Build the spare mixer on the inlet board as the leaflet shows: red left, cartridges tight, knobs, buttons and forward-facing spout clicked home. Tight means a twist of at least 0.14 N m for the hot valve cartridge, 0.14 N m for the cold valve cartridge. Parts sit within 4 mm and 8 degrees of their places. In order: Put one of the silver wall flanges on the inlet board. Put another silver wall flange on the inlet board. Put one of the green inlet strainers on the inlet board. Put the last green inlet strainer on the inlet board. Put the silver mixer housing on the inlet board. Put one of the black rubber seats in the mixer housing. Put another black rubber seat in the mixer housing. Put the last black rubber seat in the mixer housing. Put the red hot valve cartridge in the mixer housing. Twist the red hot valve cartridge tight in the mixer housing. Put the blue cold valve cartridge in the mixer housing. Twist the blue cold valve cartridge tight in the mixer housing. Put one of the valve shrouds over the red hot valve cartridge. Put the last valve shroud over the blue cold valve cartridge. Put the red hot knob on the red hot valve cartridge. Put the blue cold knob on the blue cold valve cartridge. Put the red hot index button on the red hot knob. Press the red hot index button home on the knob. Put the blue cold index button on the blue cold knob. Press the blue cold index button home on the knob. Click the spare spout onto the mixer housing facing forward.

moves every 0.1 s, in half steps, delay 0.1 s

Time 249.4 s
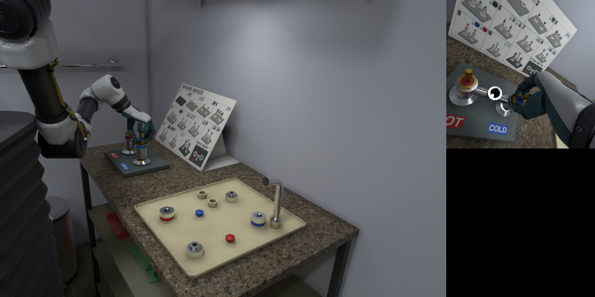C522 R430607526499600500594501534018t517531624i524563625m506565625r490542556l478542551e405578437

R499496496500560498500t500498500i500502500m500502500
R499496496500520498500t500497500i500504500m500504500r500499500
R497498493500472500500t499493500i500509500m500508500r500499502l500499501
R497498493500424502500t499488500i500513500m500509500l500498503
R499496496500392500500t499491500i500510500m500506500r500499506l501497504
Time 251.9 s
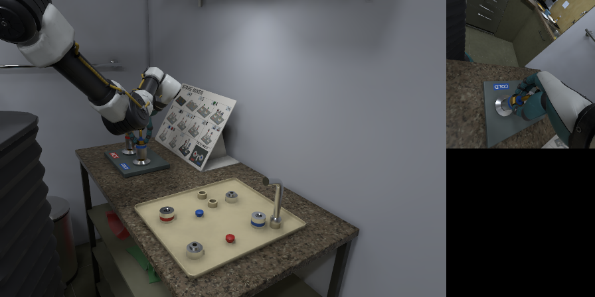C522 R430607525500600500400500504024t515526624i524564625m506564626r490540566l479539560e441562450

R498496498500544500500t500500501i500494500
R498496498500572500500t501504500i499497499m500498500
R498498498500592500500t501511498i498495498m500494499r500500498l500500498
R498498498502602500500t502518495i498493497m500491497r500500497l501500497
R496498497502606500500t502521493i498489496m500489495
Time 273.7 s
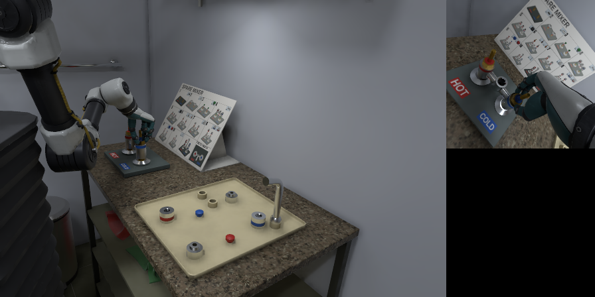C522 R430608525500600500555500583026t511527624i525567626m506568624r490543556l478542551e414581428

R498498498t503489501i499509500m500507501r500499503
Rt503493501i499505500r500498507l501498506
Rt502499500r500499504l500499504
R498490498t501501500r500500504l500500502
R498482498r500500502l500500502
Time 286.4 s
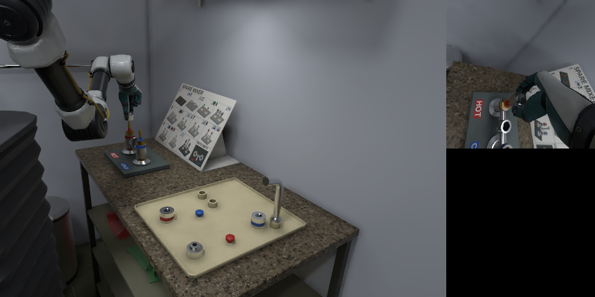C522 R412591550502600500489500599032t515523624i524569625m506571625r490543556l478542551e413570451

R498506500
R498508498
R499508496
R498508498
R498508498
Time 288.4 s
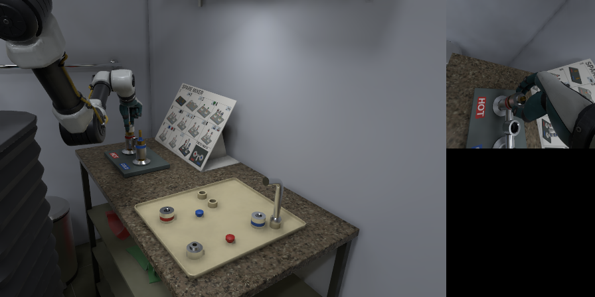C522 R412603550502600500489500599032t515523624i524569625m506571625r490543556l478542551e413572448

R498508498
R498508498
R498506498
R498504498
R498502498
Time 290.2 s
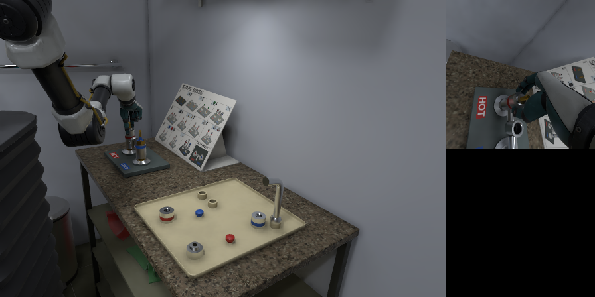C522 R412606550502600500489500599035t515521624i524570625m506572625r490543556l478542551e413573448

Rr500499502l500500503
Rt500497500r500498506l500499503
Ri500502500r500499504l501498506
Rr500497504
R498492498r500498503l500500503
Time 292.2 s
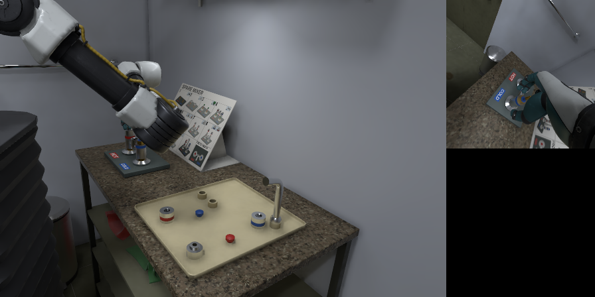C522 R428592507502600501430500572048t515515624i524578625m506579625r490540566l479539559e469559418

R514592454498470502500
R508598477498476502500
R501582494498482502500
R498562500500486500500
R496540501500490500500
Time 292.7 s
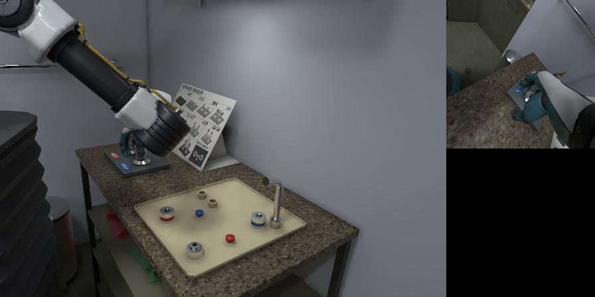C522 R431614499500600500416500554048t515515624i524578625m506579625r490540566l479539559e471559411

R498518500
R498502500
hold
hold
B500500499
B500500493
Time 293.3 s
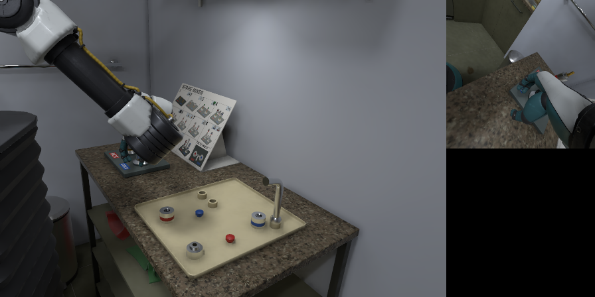C522 R431618499500600500414500552048t515515624i524578625m506579625r490540566l479539559e467563411

B500500482
B500500471
B500500462
B500500453
B500500443
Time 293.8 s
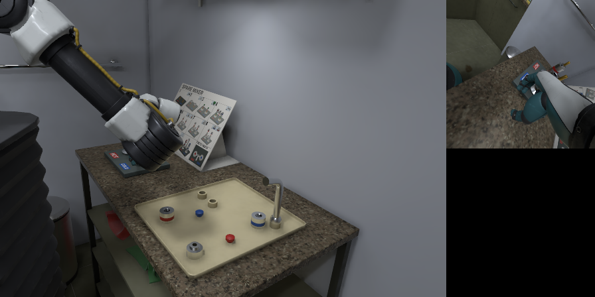C522 R441618492500600500420500559048t515515624i524578625m506579625r490540566l479539559e468563403

B500500435
B500500429
B500500425
B500500420
B500500417
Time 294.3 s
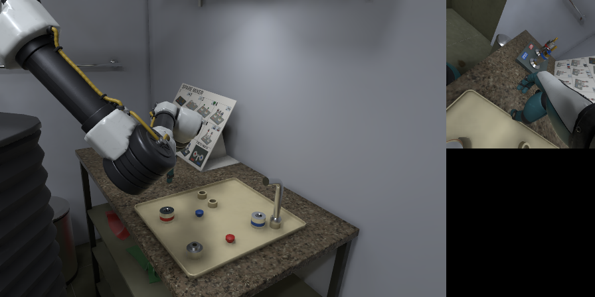C522 R463618471500600500437500577048t515515624i524578625m506579625r490540566l479539559e468563378

B500500416
B500500418
B500500420
B500500423
B500500428
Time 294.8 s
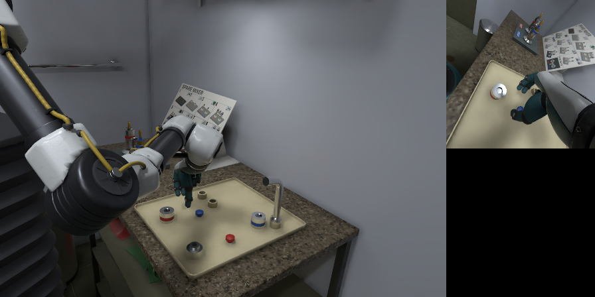C522 R482618438500600500462500593048t515515624i524578625m506579625r490540566l479539559e459563349

B500500433
B500500440
B500500449
B500500458
B500500469
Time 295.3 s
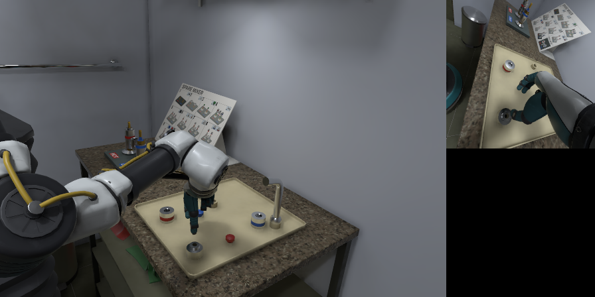C522 R490618412500600500484500599048t515515624i524578625m506579625r490540566l479539559e447563328

B500500479
B500500489
hold
hold
B500500500
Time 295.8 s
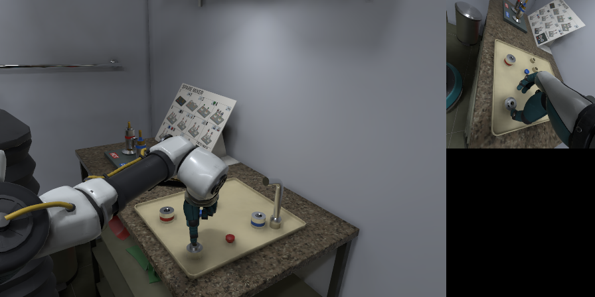C522 R490618405500600500489500599048t515515624i524578625m506579625r490540566l479539559e442563323

hold
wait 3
R500500502
R502514500
R502530500
R502542500
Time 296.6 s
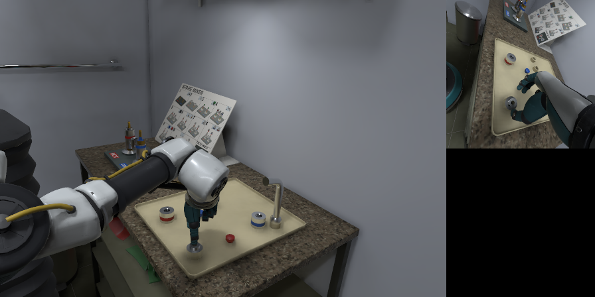C522 R491620405500600500489500599048t515515624i524578625m506579625r490540566l479539559e442564323

R500544502
R500536502
R500524502
R500514500
R498506502
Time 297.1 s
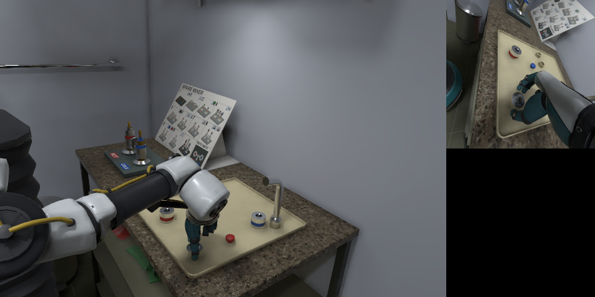C522 R491629405500600500489500599048t515515624i524578625m506579625r490540566l479539559e438569329

R498502502
hold
hold
Rt500505500i500495500m500495500
hold
Rt500505500i500495500m500495500
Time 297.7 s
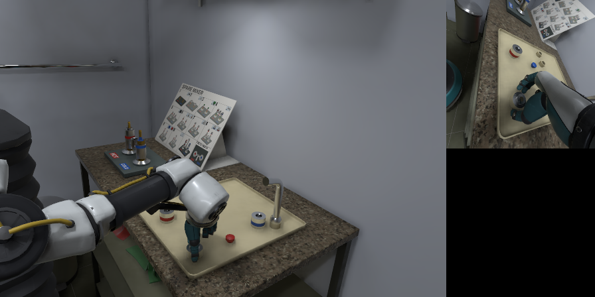C522 R491630405500600500489500599046t515516624i524577625m506577625r490540566l479539559e438570329

Rt500504500i500495500m500495500
Rt500504500i500496500m500495500
Rt500504500i500495500m500495500
Rt500501500i499500500m500499500
Rt501506499i499498500m500497499r500500499l500500499
Rt501511498i499497499m500496498r500500497l501500497
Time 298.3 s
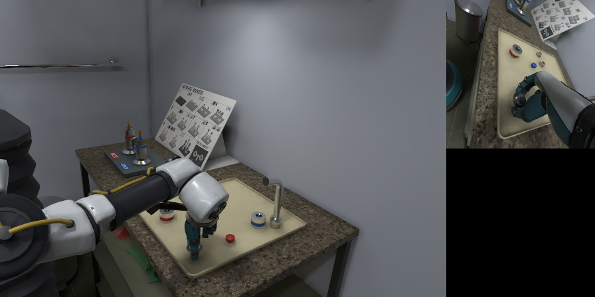C522 R491630405500600500489500599034t515521625i524570625m506570626r490540566l479539559e438570329

Rt501512498i500495499m500494498
Rt501513498i500494499m500493498r500500497l501501497
R498496502r500500497
R498488502i499494499l500500498
R499478504r500500497l500500498
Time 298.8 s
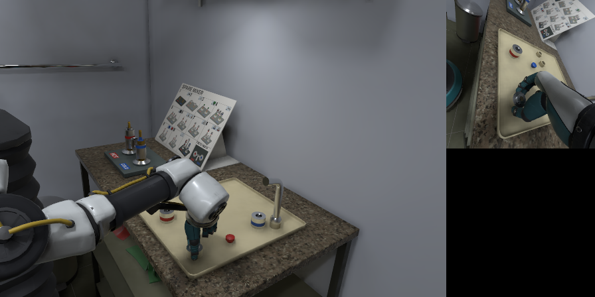C522 R491630405500600500489500599032t515523625i524570625m507570626r491540561l479540555e438569329

R500462514500504500500
R501448527500510500500r499501497l500501498
R501430539500516500500
R503416549498518500500
R502408557498520500500t500512497r500501499l500501499
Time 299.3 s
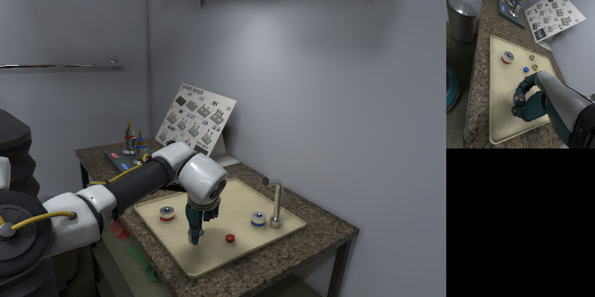C522 R492618410500600500497500600032t515523625i524570625m507570626r490541557l479541552e440569330

R503406562500522500500
R504408570500524500500
R505416576500526500500r500501499l500500499
R505430586500528500500
R507444597500530498500
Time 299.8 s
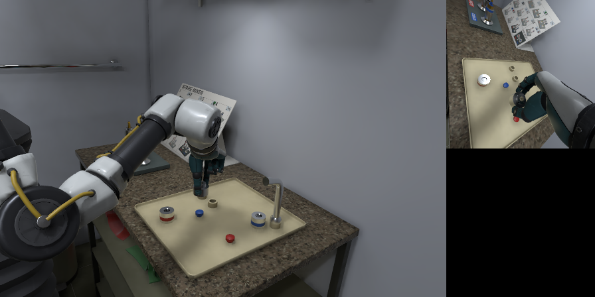C522 R493597426500600500516500599032t514523624i524569625m507570626r490542557l478542551e441574346

R508464607500532500500
R507482609500530500500
R505492598498526498500
R504496582498522498500
R501498561498518498500
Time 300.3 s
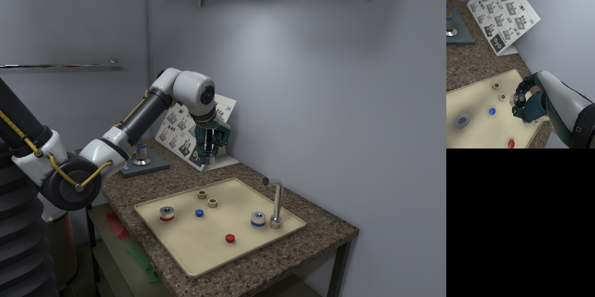C522 R495589452499600500542500591032t514523624i524569625m507570626r490542556l478542551e432577386

R501500541500512498500
R498500520500506498500t501510498i500496499m499494498r500501500
R499498506t501508498
R498496502
Rm500495499
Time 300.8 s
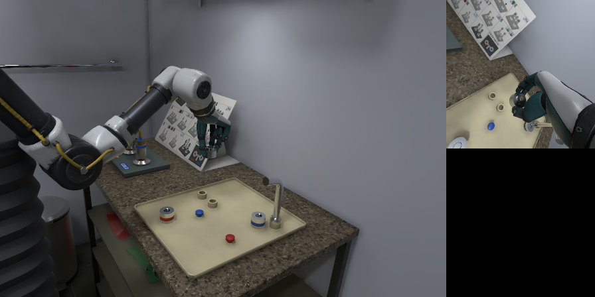C522 R496589461500600500550500586033t514522624i524569625m506570625r490543556l478542551e428574397

Rt501509499
B500500507
B500500519
B500500532
B500500544
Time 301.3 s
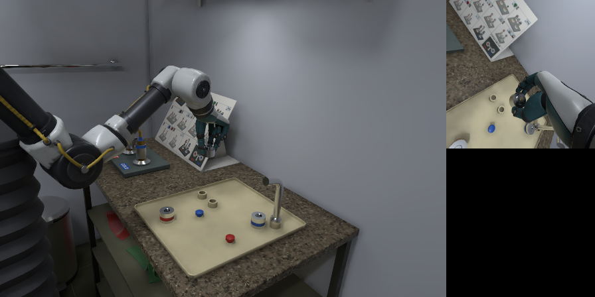C522 R494589466500600500547500588033t515522624i524569625m506570626r490543556l478542551e428574400

B500500556
B500500565
B500500572
B500500576
B500500578
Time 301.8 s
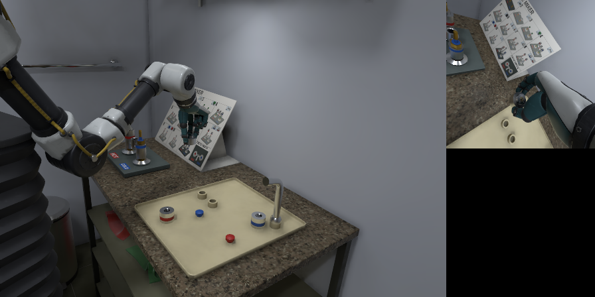C522 R477589490500600500529500596033t515522625i524569625m506570626r490543556l478542551e425574411

B500500578
B500500574
B500500569
B500500561
B500500551
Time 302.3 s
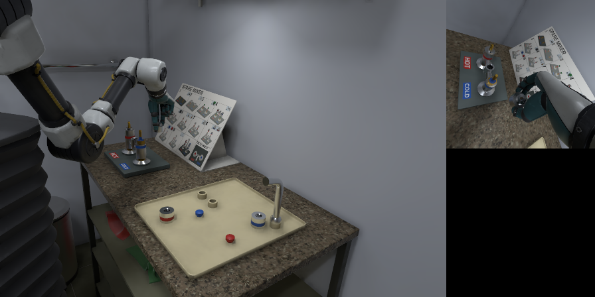C522 R446589516500600500502500600033t515522625i524569625m506570626r490543556l478542551e418574427

B500500539
B500500526
B500500513
hold
hold
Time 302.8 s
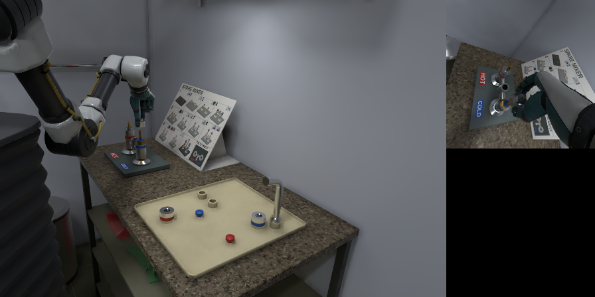C522 R429589525500600500489500599033t515522625i524569625m506570626r490543556l478542551e413574433

B500500500
hold
hold
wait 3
R498500498
R498504498
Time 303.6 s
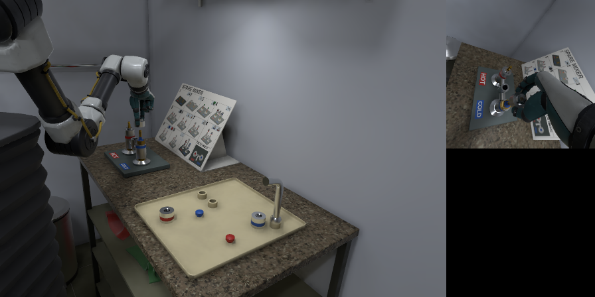C522 R429589525500600500489500599033t515522625i524569625m506570626r490543556l478542551e413574433

R498508498502502498500
R500508500
R498508500
R498508498
R498510498
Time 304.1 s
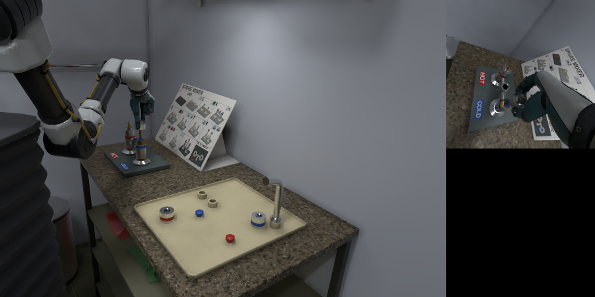C522 R430592525501600501490499599033t515522625i524569625m506570626r490543556l478542551e413574432

R498508498
R498508498
R496508497
R496508499
R498506500
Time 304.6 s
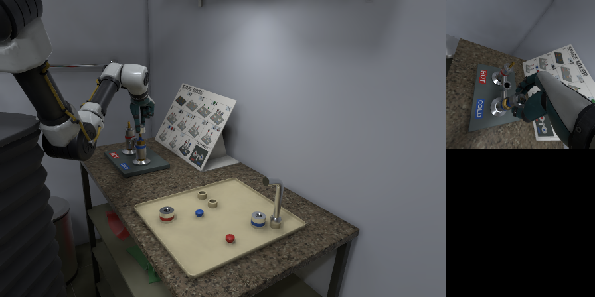C522 R430595525501600501490499599033t515522625i524569625m506570626r490543556l478542551e413575431

R498508498
R498508498
R498508498
R498508500
R496508497
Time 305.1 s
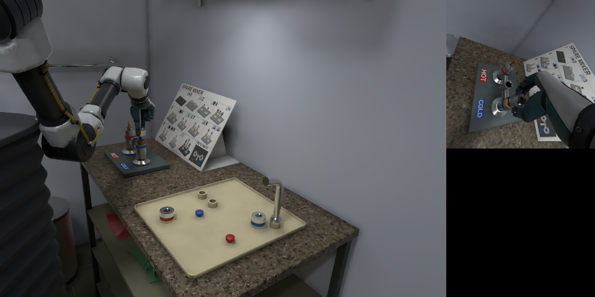C522 R430598525501600501490499599033t515522625i524569625m506570626r490543556l478542551e413576430

R496508497
R496508497
R498508500
R498508500
R498508498
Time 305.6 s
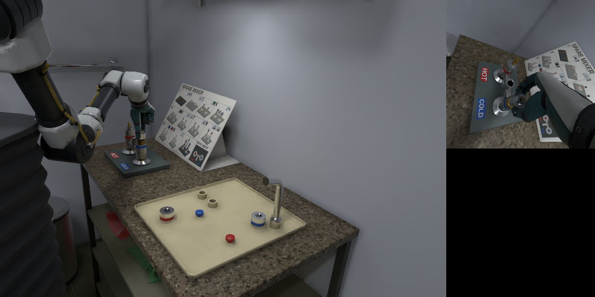C522 R430601525501600501490499599033t515522625i524569625m506570626r490543556l478542551e412576429

R498508498
R498506498
R498506500
R498508500
R496508497
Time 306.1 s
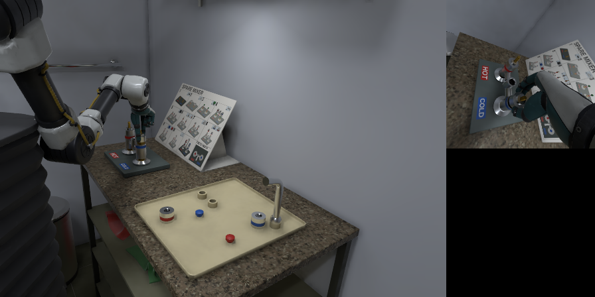C522 R430604526501600501490499599033t515522625i524569625m506570626r490543556l478542551e413577428

R496508497
R498506500
R498506500
R498502498
hold
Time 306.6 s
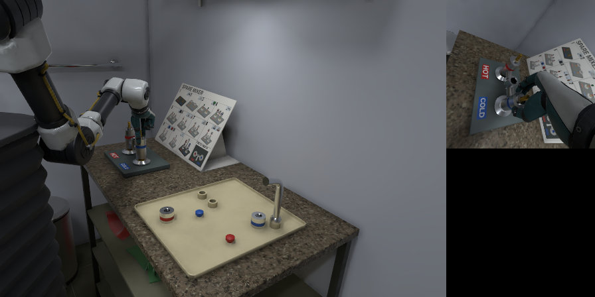C522 R430606526501600501490499599033t515522625i524569625m506570626r490543556l478542551e412577428

hold
Ri499497499
Rt501504500i500499500m500498500
Rt500499500i500501500m500501500
Rt500497500i500502500m500503500
Rt500495500i500504500m500504500
Rt500493500i500508500m500508500r500499502l500499501
Rt500496500m500506499r500499504l501498505
